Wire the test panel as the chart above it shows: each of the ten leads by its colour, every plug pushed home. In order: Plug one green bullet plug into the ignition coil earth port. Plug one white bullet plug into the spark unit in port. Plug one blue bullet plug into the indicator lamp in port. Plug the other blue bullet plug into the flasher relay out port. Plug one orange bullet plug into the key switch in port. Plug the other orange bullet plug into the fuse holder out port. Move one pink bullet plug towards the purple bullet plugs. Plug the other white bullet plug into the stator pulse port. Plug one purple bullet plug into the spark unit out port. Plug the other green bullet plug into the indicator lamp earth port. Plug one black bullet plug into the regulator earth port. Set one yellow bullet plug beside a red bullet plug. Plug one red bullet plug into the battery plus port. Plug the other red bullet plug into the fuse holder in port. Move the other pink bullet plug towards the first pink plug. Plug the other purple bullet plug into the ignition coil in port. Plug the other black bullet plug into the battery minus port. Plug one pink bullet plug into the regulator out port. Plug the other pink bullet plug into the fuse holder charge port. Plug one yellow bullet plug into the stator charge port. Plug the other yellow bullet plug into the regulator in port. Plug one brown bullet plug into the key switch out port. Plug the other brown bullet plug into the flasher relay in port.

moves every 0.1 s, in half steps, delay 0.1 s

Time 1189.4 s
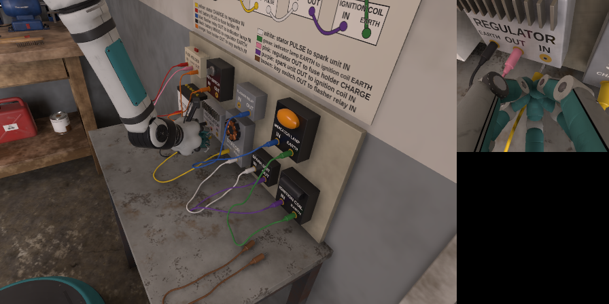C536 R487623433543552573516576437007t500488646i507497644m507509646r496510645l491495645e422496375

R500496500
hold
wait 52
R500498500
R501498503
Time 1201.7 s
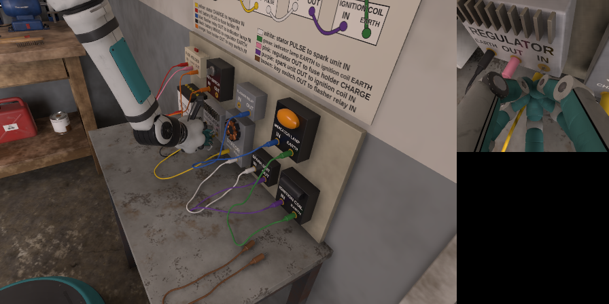C536 R489623436543553573516576436007t500488646i507497644m507509646r495510645l491495645e423497376

R505498504r505490494
R505496504
R507496505m493491493l509505494
Rt500505498i497501498m495494496r502493497l505503497
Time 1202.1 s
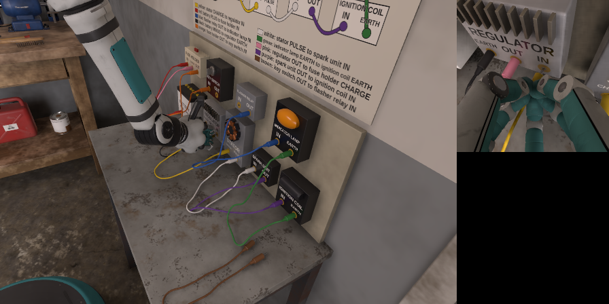C536 R489623436543553573515576436007t500488646i507497644m507509646r495510645l491495646e423497376

hold
Rt500505497
Rt500506497i496502498r503493496l507504496
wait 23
R500498500
R496498499
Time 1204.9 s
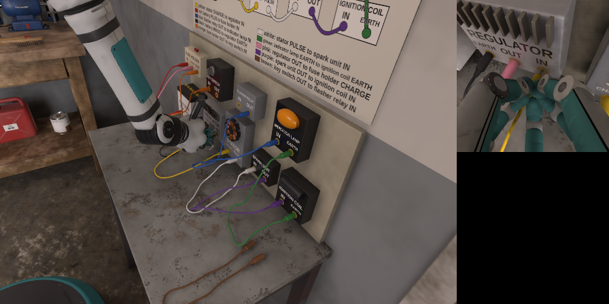C536 R490623436543553573516576436008t500488647i508497645m507509646r494511646l490495646e423497376

Rt500503498i499501499m497496497r501495498l503503498
R496500499t500498499i505499501m501501499r498500500l498501500
R496502501504504495500t500495500i508498502m503504500r495503501l494499501
R495504502505508491500i508498502m502504500r495503501l493500501
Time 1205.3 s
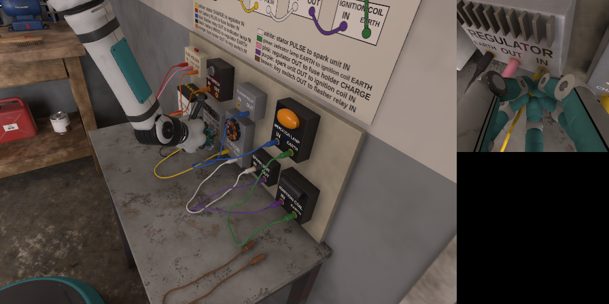C536 R490622436544552573516576437011t500486647i510497645m508511646r494512646l489495646e423497376

R495506502505510491500r495503501l493500501
R496504501505510491500r496502500
R498500499504508495500r499501500l499500500
Rl501500500
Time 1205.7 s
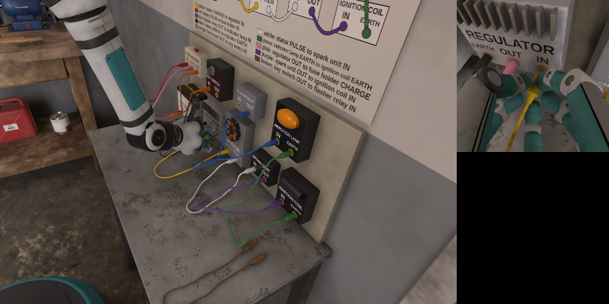C536 R489624437552546572516577439019t500483647i517495647m510514646r489515647l482495647e423499378

R498498499r501499500
Rt500502500i497501500m499499500l502500500
Rt500505500i494502500m497496500r503496500l505501500
Rt500505500r503496500l505502500
Rt500505500i494502499m497496500r503496500l506502500
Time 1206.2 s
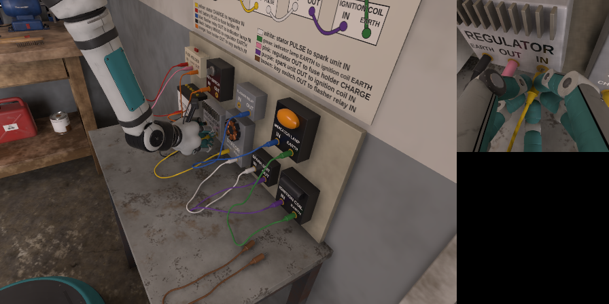C536 R489624437553546571516577439014t500486647i514496647m509512647r491513647l485495647e423499379

Rt500505500i498500499m497496500r504495500l506502500
Rt500506500m497495500r501499499l501500499
Rt500503497i493502496m497496497r504495496l506502496
Rt500509495i486504494m493490493r508489493l513504493
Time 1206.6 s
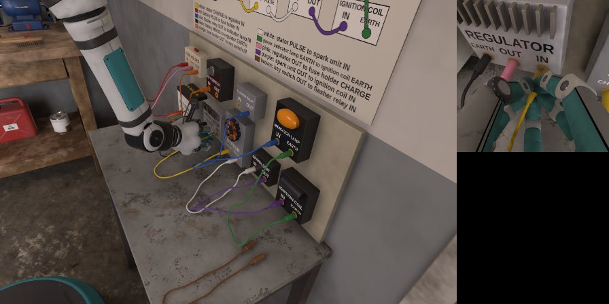C536 R489624437553546571516577439009t500489648i512496647m507510648r492512648l487496648e423499379

Rt500512493i483505491m491487490r510486491l517505491
Rt500511494
Ri484505491
hold
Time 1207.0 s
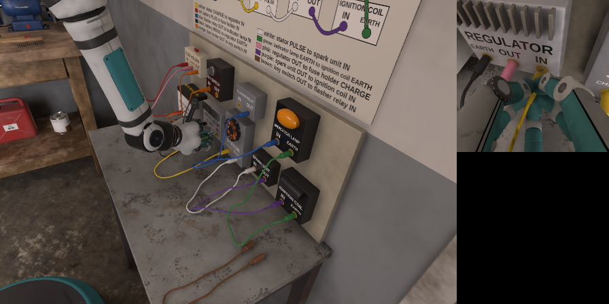C536 R489623437553546571516578439007t500490647i511497648m506509647r493511647l490496647e423499379

hold
R500500500499498502500
R502500501499496502500
R504500501499496502500
R505500504
R507500505
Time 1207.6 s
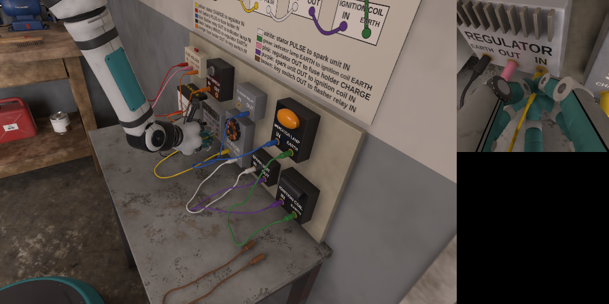C536 R489623436552546572516578439007t500490647i510497648m506509647r493511647l490496647e423499378

R506500506
R508500507
R510500508
R510500508
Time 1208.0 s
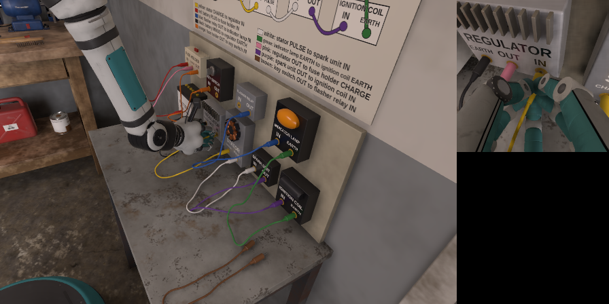C536 R490623437551546572516578439007t500490647i510497647m506510647r493511648l489496648e423500378

R510500508
R511500506
R512498507
hold
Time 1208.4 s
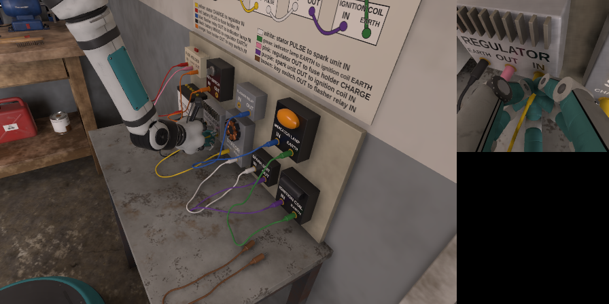C536 R491623437551546572516578439006t500491647i510497647m506510647r493511648l489496648e423500378

R512500509
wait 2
R509500505
R506500502
R502500501
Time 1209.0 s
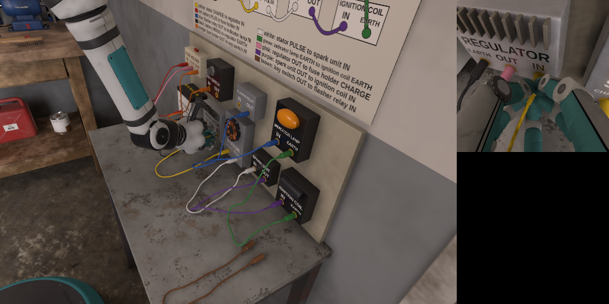C536 R491623437551546572516577439006t500491647i510497647m505510647r493511648l489496648e423500378

R499500497
R495498496
R493498495
R493498495
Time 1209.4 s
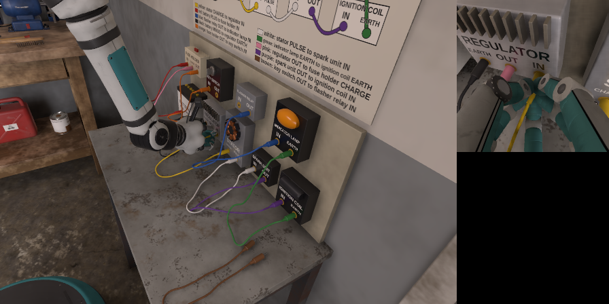C536 R491623437551546572516578439006t500490647i510497648m506509647r493511647l490496647e423499378

hold
hold
Rt500509495i486504492m493489493r507488492l512505492
R491498495t500505497i491502495m495493496r504492495l508504495
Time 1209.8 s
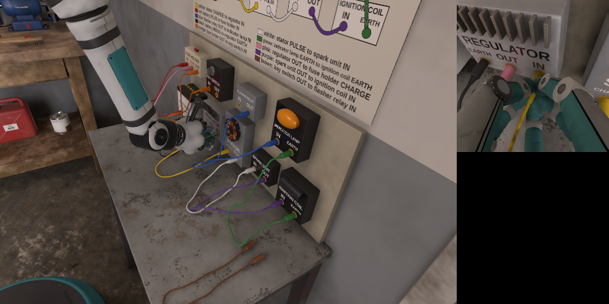C536 R491623437551546572516578439006t500490647i510497648m506509647r494511647l490495647e423499378

R490496492t500497499i501499498m501500498r499499498l499501498
R488494487t500499499i500499498m500499499r500498499l499501499
R487488483t500496499i503499498m502502499r497501499l496501499
R490482480t500493501i506498500m504505501r495504500l492500500
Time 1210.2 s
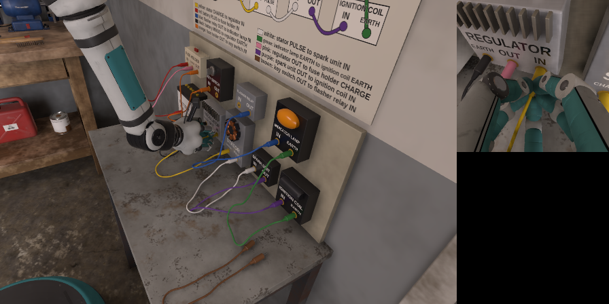C536 R489622435551546572516577439008t500488646i511496646m507510646r493511647l488495647e423498377

R487482476t500490500i509497500m506508500r493508499l489498499
R480482474498500499500t500492500i509497501m505507500r493508499l489497499
R467476469494496500500t500495500m504505500r497505500l495498500
R457474461488492498500r499501501l499499501
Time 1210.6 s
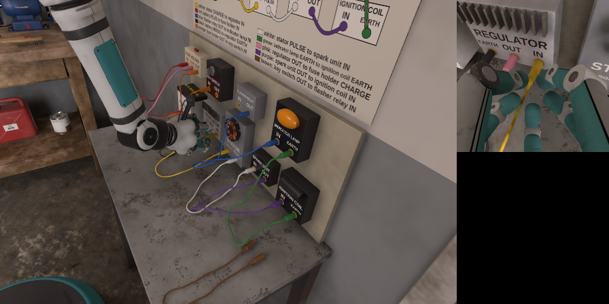C536 R485619430551547572517577438028t500478646i520493646m512517646r486519646l478493646e422494375

R453476453484492498500i501500500
R454480450483490500500
R458484445483490500500
R462488442482490502500
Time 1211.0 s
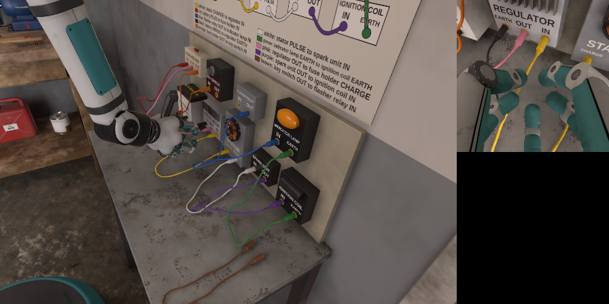C536 R475614420547555569522569431030t500477647i522493647m514518646r486519647l478493647e417484369

R462490440480490503500
R465490437480490503500
R472492437482490504500
R478494437482490504500t500498500i502499500m501502500r499502500l499499500
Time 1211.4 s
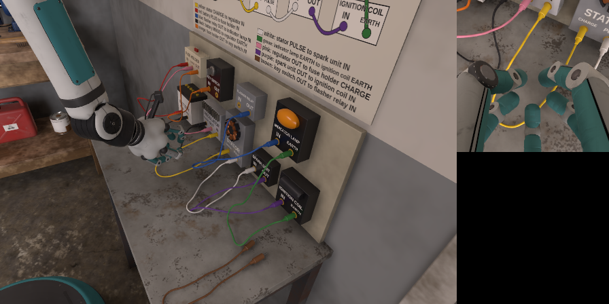C536 R467612406541566563526558423030t500477647i522493647m514519646r486518647l478493647e412475362

R495498437482490508500t500495500i505498500m503504500r497504500l495498500
R509504433483490511500t500499500i501500500m501501500r499501500l499500500
R514506431483490511500t500497500i503499500m502503500r498503500l496499500
R514506431483488511500r499502500l498500500
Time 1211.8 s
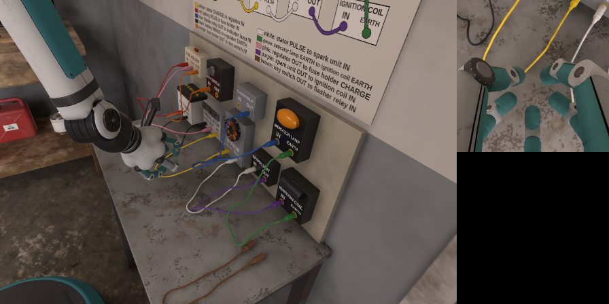C536 R467613392532576557529550418036t500474647i525492647m515521646r484521647l475492647e409471354

R516504431483488511500t500495500i505498500m503504500r497504500l495498500
R514504431483490511500t500492500i508498500m504506500r496506500l493498500
R514504433483490511500t500493500i508498500m504506500r496506500l493498500
R516508433483490513500t500495500l495498500
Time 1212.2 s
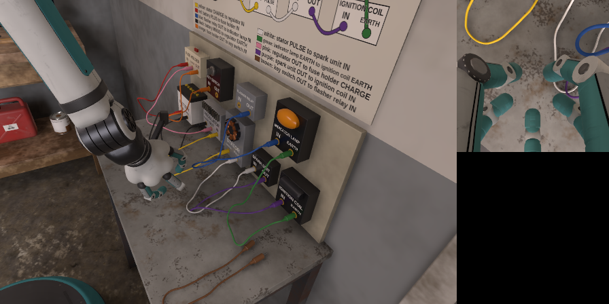C536 R470615376521584550532542415048t500467647i530490647m519526646r481526647l470490647e409472348

R519512435484488515500
R523514436484488515500m501501500
R523516436483490517500
R520518437483490517500
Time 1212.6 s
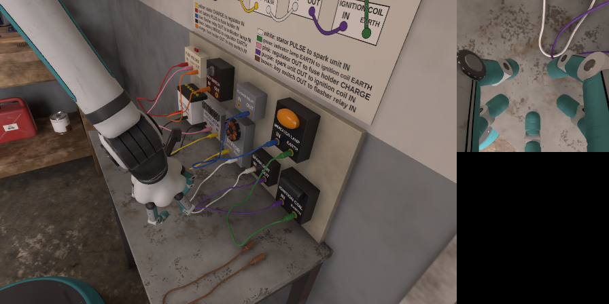C536 R475618362507591540535536413055t500464647i534489647m521529646r479529647l466489647e413475343

R519518437483490517500
R519516437485492518500
R522514440486492516500
R527514444484490515500
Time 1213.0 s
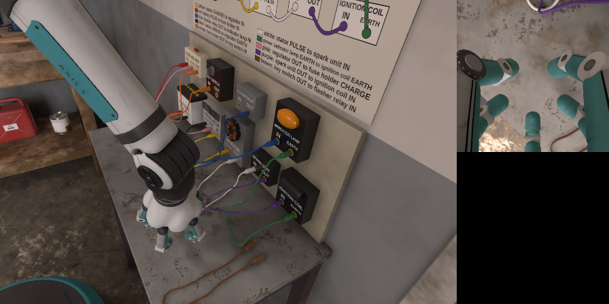C536 R479622347492595530536531412056t500464647i535489647m521529646r479529647l466489647e418483339

R540516453484490515500
R550520463484490515500
R549522471486492514500
R542524477490494509500
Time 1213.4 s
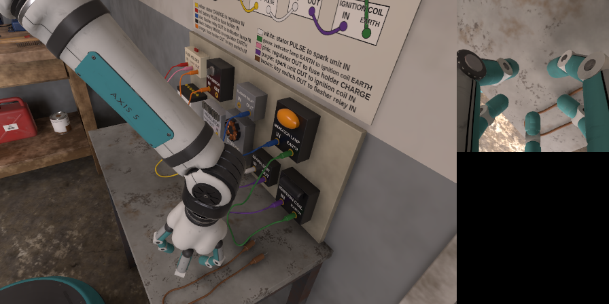C536 R488626337478596518539526412056t500464647i535489647m521529646r479529647l466489647e426496337

R529522485494498504500
R515516495
R504508499
hold
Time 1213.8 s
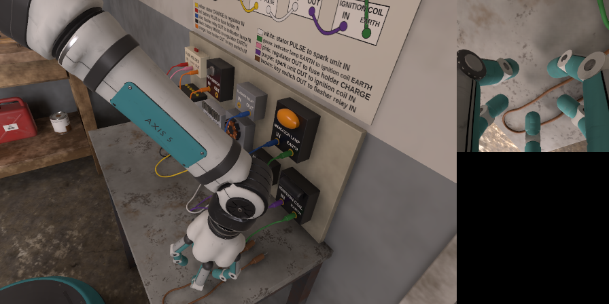C536 R494631334474596514539524411056t500464647i535489647m521529646r479529647l466489647e431507337

hold
hold
R497500501
R497502503
R497502503
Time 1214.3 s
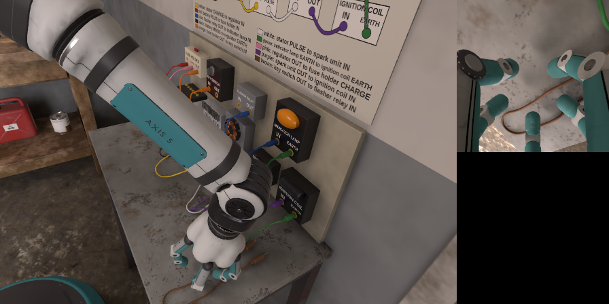C536 R494631334474596514539524411056t500464647i535489647m521529646r479529647l466489647e431508337

R495502502
R495502502
R495502502
R496502501
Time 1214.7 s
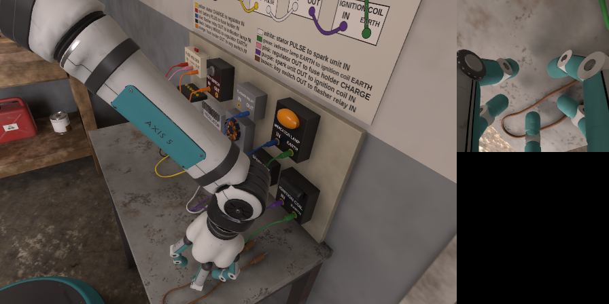C536 R493632335475596514539524411056t500464647i535489647m521529646r479529647l466489647e431508337

R497502501
R498502499
hold
R496502499
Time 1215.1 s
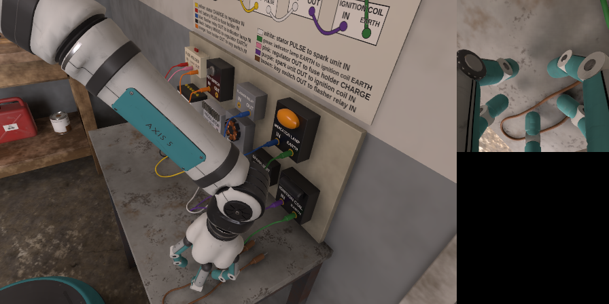C536 R493633335475596514540524411055t500464647i535489647m521528646r479529647l466489647e431509337

R496502501
R497496501m501502501
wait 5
R496498501
R493498502
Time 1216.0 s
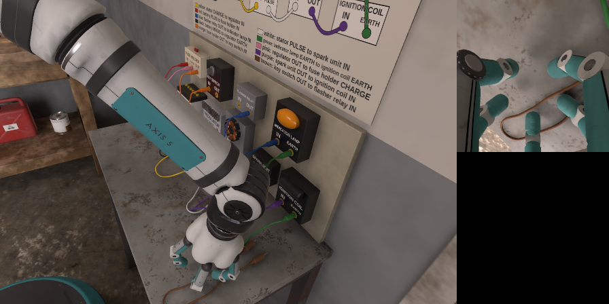C536 R493633335475596514539524411056t500464647i535489647m521529646r479529647l466489647e431509337

R492500505
R491500507
R490500509
R490500511m501501501
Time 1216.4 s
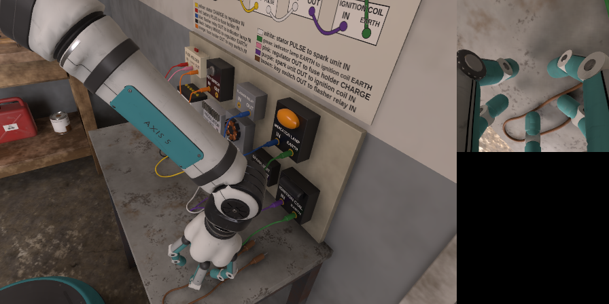C536 R492633336475596514539524411056t500464647i535489647m521529646r479529647l466489647e431507338

R490500511
R490500509
R490500509
R490500511
